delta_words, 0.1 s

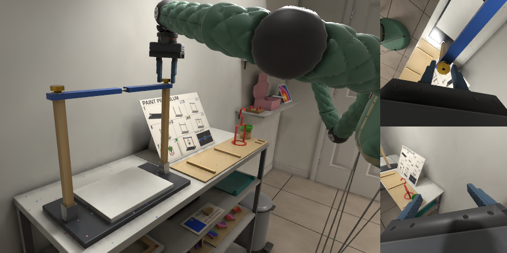R 548 58 1549, -94 34 -2, -15 -36 92, 110. L -78 87 861, 0 100 0, -97 0 25, 38. Base. Camera 465, 2 28 96, 100 -6 0

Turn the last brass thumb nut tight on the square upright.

R right 0 tipaway 0 L right 0 close 22 B500500500
